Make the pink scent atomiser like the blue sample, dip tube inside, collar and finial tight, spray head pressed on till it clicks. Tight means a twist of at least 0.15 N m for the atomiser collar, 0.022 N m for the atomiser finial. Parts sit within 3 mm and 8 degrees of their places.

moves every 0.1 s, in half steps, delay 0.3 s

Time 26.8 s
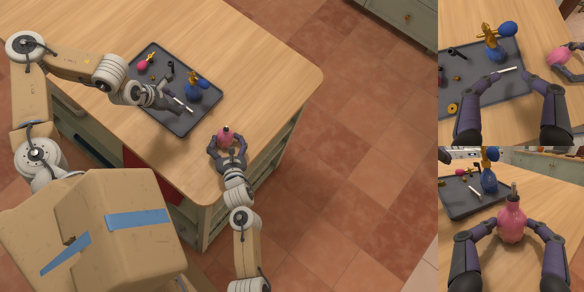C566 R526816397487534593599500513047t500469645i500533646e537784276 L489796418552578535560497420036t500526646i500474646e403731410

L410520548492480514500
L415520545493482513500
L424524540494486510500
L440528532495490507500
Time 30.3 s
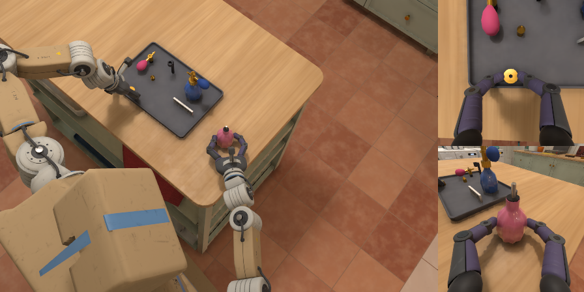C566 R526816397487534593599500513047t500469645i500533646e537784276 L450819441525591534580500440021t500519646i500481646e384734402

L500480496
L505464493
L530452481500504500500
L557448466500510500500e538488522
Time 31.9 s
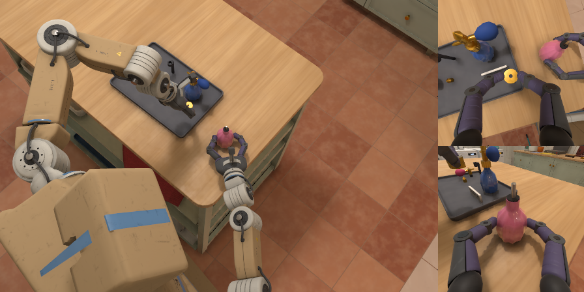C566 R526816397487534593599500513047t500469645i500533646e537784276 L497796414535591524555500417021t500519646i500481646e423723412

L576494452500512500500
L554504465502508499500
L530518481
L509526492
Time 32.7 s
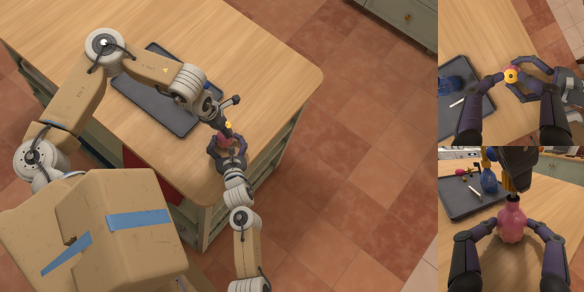C566 R526816397487534593599500513047t500469645i500533646e537784276 L526796399538591517540500408021t500519646i500481646e451721406

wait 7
L498498497
hold
hold
hold
L501498497
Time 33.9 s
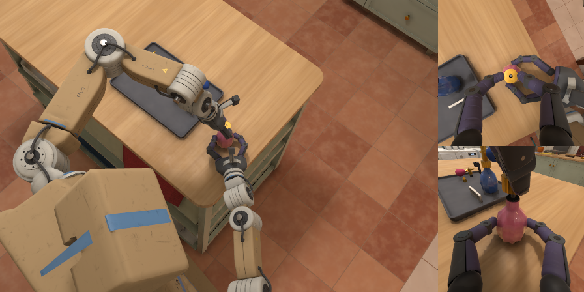C566 R526816397487534593599500513047t500469645i500533646e537784276 L526796399539591517540500408021t500519646i500481646e451721406

L501500497
L499502498
L498506497
L500508496
L500508496
L501508497
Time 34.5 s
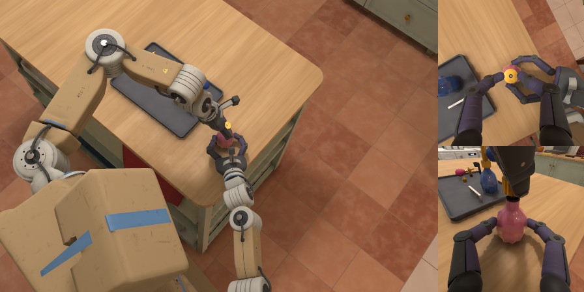C566 R526816397487534593599500513047t500469645i500533646e537784276 L526797399539591517540500408021t500519646i500481646e451722406

L499508498
L499506498
L498504497
L498504497
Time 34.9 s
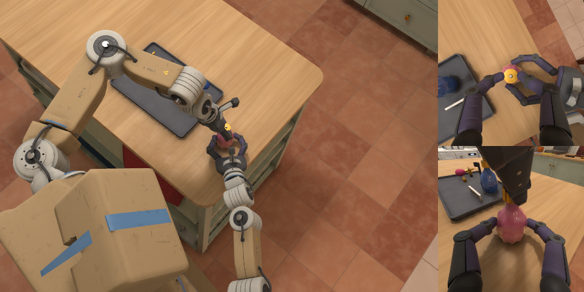C566 R526816397487534593599500513047t500469645i500533646e537784276 L526800399539591517540500408021t500519646i500481646e451723406

L499504498
L499496498
hold
hold
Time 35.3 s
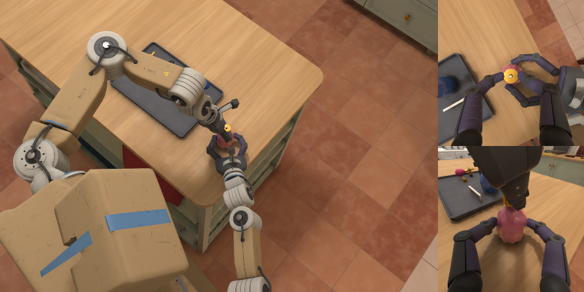C566 R526816397487534593599500513047t500469645i500533646e537784276 L526801399539591517540500408021t500519646i500481646e451724406

hold
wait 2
L499498498500502500500i500512496
L501498497499502503500t500496499i500505499
L502498499490494519500t500501500i500499500
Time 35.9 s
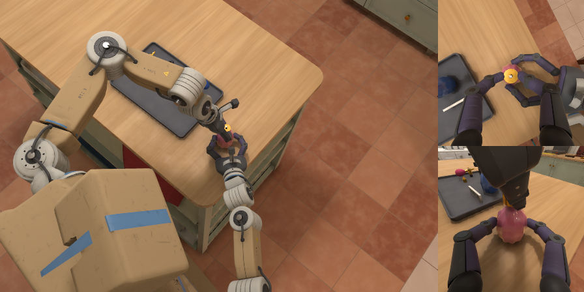C566 R526816397487534593599500513047t500469645i500533646e537784276 L526801399539591517540500408021t500519646i500481646e451724406

L504500500477480536500t500503500i500497500e574474456
L505502497468450541500t500504500i500495500e593462436
L505498497471422535500t500506500i500493500e593466425
L504492500479408523500i500495500e573482434
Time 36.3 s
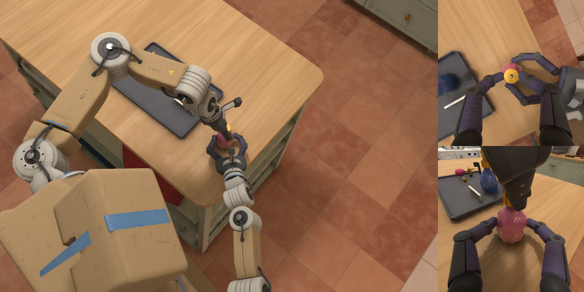C566 R526816397487534593599500513047t500469645i500533646e537784276 L526801399529595513543499410024t500521646i500481646e454723405

L502494499487400517500e555494444
L499496498493396508500
L499496498499394503500e514506485
L496498497501394502500
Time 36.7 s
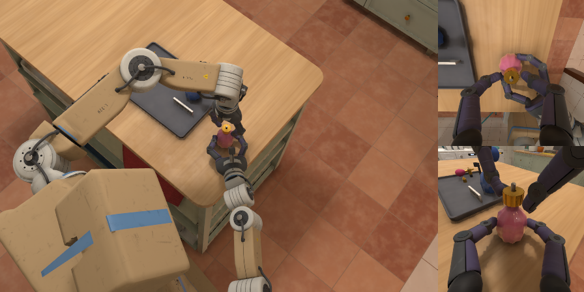C566 R526816397487534593599500513047t500469645i500533646e537784276 L526802399503600501586498450036t500527646i500474646e471716391

L498496497501394502500e506502494
L498498497500396500500
L498498497500396500500e506504494
L495498496500396500500e507500492
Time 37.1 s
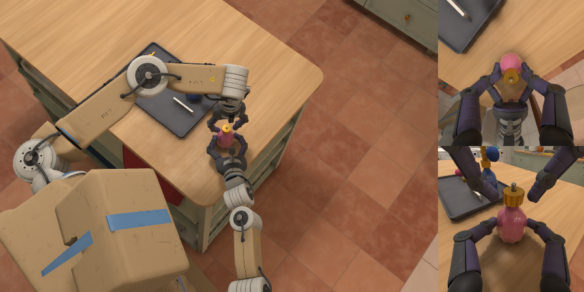C566 R526816397487534593599500513047t500469645i500533646e537784276 L526802399500600500596500527037t500527646i500474646e475717387

L497496495500396500500i500500501e504500495
L498498497500396500500e504500495
L496498497500394500500
L496496497500394500500e506506494
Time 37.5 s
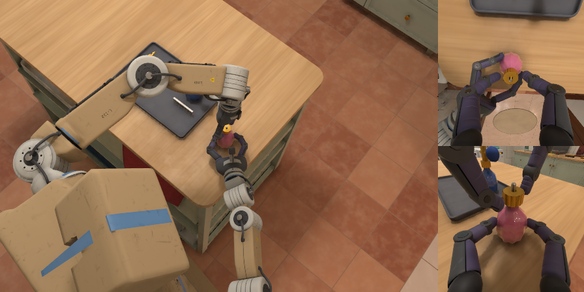C566 R526816397487534593599500513047t500469645i500533646e537784276 L526802399500600500548500588037t500527646i500474646e475717387

L496498497500394500500e507500492
L497498495500394500500
L498496497500394500500e508508493
L496496497498396501500e508502491
